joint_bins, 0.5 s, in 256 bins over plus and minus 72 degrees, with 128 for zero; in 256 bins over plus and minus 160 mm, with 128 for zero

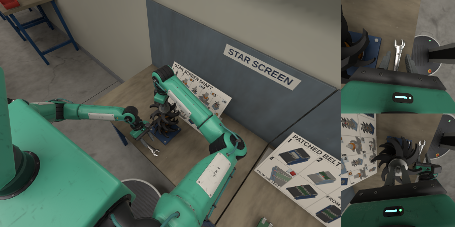R joints 67 10 -74 92 -112 102 155, 546 48 265, 0 0 -100, -98 -19 0, 18. L joints 23 37 -59 110 -120 64 -43, 403 56 65, -7 -54 -84, -99 12 0, 42. Torso joints 779. Base. Camera 147 -255 956, 46 30 -83, 57 -82 2

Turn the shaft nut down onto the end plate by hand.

128 128 128 127 128 128 130 66 128 128 128 128 128 128 128 97 128 128 128 128
